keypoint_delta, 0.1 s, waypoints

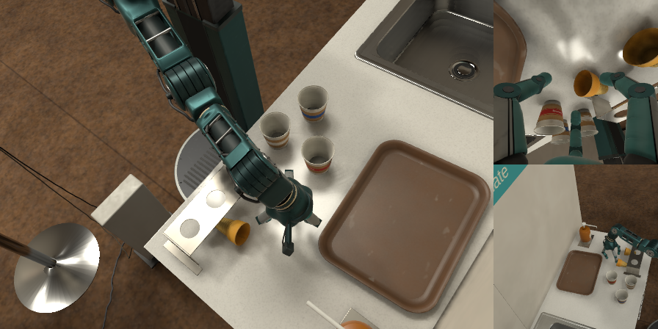R -48 846 355, -8 95 31, -81 -24 53, 84, tips 0 -50 153, 43 25 153, -43 25 153. Camera 1830, -14 86 48, 99 17 0

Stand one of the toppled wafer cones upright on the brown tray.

R496522507502502497495499500t500500500i500501500m500501500
